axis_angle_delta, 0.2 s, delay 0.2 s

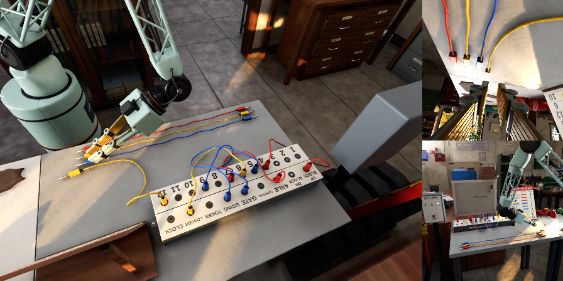R 201 -479 82, -86 -13 -50, 14 -99 1, 19. Base. Camera 361 -997 700, 27 56 -79, 93 -38 5

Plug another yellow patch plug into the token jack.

position: -1.9 1.3 -2.4; rotation: 0.66 -0.42 -0.62 0.7
